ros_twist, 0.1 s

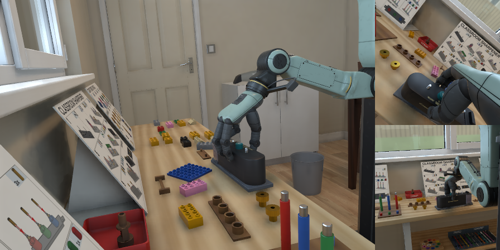R 500 -87 72, 1 0 -100, 99 -16 1, 52, tips 19 20 148, 31 91 150, 8 91 149, -14 52 68. Base. Camera 955 542 325, -42 -88 -21, -89 45 -9

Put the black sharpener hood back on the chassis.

twist: {linear: {x: 0.000, y: 0.000, z: 0.000}, angular: {x: 0.00, y: 0.00, z: 0.00}}
gripper: {position: 0.045}
thumb: {thumb_x: -0.026, thumb_y: -0.291, thumb_z: 0.061}
index: {index_x: 0.012, index_y: 0.144, index_z: 0.028}
middle: {middle_x: 0.004, middle_y: 0.134, middle_z: 0.039}
ring: {ring_x: 0.000, ring_y: 0.000, ring_z: 0.000}
cmd_vel: {linear: {x: 0.000, y: 0.000}, angular: {z: 0.00}}
